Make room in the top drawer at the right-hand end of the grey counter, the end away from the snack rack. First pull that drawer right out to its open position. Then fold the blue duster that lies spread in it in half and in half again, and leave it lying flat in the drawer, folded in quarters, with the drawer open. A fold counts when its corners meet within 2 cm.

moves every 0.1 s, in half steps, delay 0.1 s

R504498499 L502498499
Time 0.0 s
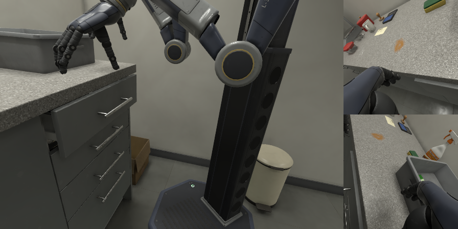C524 R444510437500600500414500449096t515488623i521606624m504606625r487607622l472604602e509519446 L453524363500600500586500551096t515512623i521394624m504394625r487393622l472396602e538515353

Lm500502500
Li498500500m500519499r500511501l500502501
Li496500500m500544485r500542494l502524507
Li495500500m501556462r502564467l506554496
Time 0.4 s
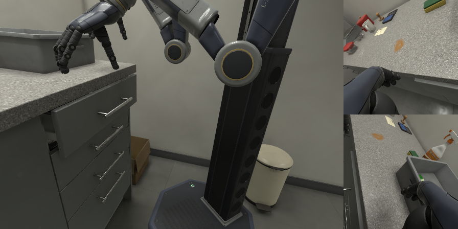C524 R444510437500600500414500449096t515488623i521606624m504606625r487607622l472604602e509519446 L453524363500600500586500551096t515512623i520394624m504405625r487399622l472397603e538515353

Lm502543456r503553448l507562468
Li498500500m502519467r502525453l504539454
Lm501504486r501504475l501512464
Lm501501494l501500485
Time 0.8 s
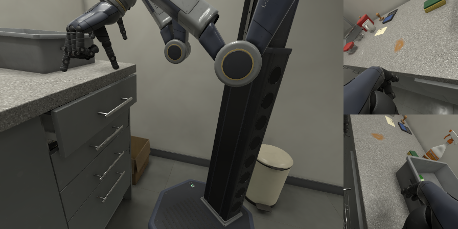C524 R444510437500600500414500449096t515488623i521606624m504606625r487607622l472604602e509519446 L453524363500600500586500551071t515512623i516396624m506456580r490460571l478462570e538515353

L504500499m500500496r500499497l501500497
Rm500498500 Lr500500498l501501497
Ri498500500m500481499r500489501l500498501 Lm500500498l500499497
Ri496500500m500456485r500458494l502476507 Ll500500498
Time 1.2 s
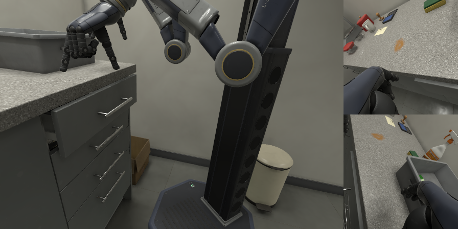C524 R444510437500600500414500449096t515488623i521606624m504605625r487607622l472604602e509519446 L453524363500600500586500551072t515512623i516395624m506456575r490460566l479461562e538515353

Ri495500500m502444462r502436467l506446496 Ll500500499
Rm502457456r503448447l507438468
Ri498500500m502481467r502476454l504461454
Rr501496475l502487462
